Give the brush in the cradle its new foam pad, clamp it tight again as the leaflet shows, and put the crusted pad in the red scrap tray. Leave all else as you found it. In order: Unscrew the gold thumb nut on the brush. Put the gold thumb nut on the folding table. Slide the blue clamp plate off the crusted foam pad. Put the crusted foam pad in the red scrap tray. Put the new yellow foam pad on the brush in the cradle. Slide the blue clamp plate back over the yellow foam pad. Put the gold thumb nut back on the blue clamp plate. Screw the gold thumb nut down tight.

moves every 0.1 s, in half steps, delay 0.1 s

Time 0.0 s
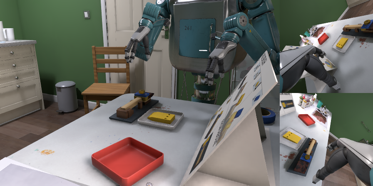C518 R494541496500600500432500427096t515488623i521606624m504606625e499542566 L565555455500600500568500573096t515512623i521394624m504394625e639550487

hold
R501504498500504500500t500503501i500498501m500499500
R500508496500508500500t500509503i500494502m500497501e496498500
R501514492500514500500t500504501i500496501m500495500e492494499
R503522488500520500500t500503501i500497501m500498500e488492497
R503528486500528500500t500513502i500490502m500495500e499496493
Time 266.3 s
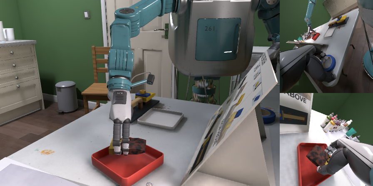C518 R483578377500600500495500400051t515512624i521578625m504578625e483504469 L622558470500600500586500550056t515489624i521418625m504418625e679547529

R503510499
R503512499
R503514499
R500514500
R500514500t500520497m500492498
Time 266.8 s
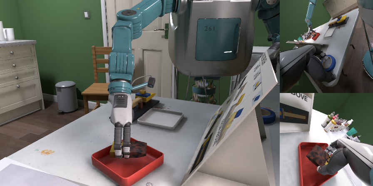C518 R484581377500600500495500400051t515512624i521578625m504578625e485505468 L622558470500600500586500550056t515489624i521418625m504418625e679547530

R500514500
R503516499
R501516498
R503516499
R502514501
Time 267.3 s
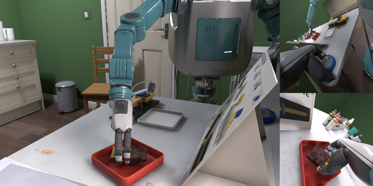C518 R484584377500600500495500400051t515512624i521578625m504578625e489508467 L622558470500600500586500550056t515489624i521418625m504418625e679547529

R500512500
R501512498
R501510498
R500506500
hold
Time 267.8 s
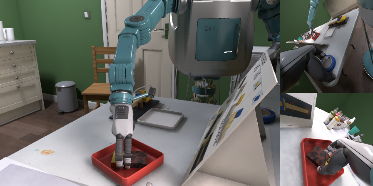C518 R484588377500600500495500400051t515512624i521578625m504578625e493511466 L622558470500600500586500550056t515489624i521418625m504418625e679547529

R499502502
hold
R500502500
hold
hold
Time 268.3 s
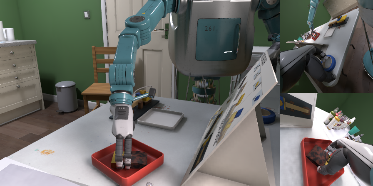C518 R484588377500600500495500400051t515512624i521578625m504578625e493511466 L622558470500600500586500550056t515489624i521418625m504418625e679547530

Rt501510499i500495499m500496499
Rt501500500i500499500m500499500
Rt500499500i500501500m500501500
Rt500499500i500502500m500502500
Rt500499500i500502500m500503500
Rt500498500i500503500m500503500
Rt500492500i500509500m500508500
Rt500494500
Rm500506500
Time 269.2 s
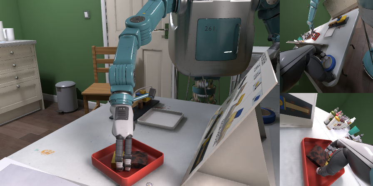C518 R484588377500600500495500400064t515506624i522585625m504585625e493511466 L622558470500600500586500550056t515489624i521418625m504418625e679547530

hold
R500494500 Lt500505500i500495500m500495500
R498486499 Lt500511500i500489500m500489500
R498474499m500501500 Lt500516500i500484500m500484500
R502462501e463466506 Lt500518499i500483499m500483500
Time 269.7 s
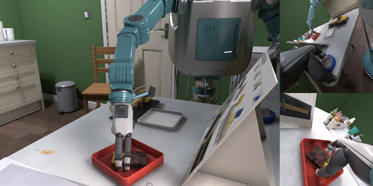C518 R484587377500600500495500400070t515504624i522589625m504589625e492510466 L622558470500600500586500550064t515493624i521413625m504413625e679547529

R501452503t500498500i500502500m500502500e458460507 Lt500514499i500487499m500486500
R501446503e459460509
R501444509t500496500i500505500m500504500
R502440520501498498500
R504442532t500496500i500504500m500505500
